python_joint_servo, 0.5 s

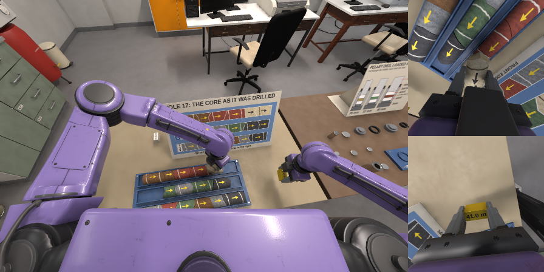R joints 91 106 64 142 -85 -89 -21, 283 -354 94, 0 0 -100, -100 7 0, 46. L joints 99 6 66 109 -67 -77 -106, 331 -51 97, 0 1 -100, 76 66 1, 46. Torso joints 847. Base. Head 0 59. Camera 118 0 697, 52 0 -86, 0 -100 0
right.servo_j([1.583, 1.857, 1.119, 2.483, -1.475, -1.558, -0.366])
right.gripper.move(0.046)
left.servo_j([1.733, 0.107, 1.144, 1.908, -1.164, -1.351, -1.857])
left.gripper.move(0.046)
torso.move(0.847)
base.move(0.000, 0.000, 0.000)
head.move(0.002, 1.029)

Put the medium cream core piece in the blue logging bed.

right.servo_j([1.583, 1.857, 1.118, 2.483, -1.476, -1.558, -0.365])
right.gripper.move(0.034)
left.servo_j([1.587, -0.100, 1.238, 1.605, -1.141, -1.461, -2.433])
left.gripper.move(0.034)
